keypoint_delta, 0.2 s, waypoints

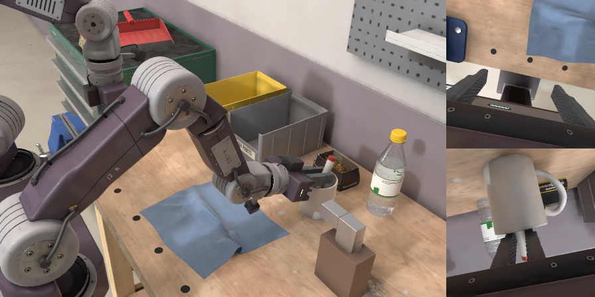R 229 598 802, 79 32 52, -55 0 83, 16. L -225 502 790, 0 100 0, 53 0 -84, 110. Camera 1582, 0 55 84, 100 0 0

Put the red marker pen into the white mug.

R500500500507500490494500510 L500500500500500500500500500
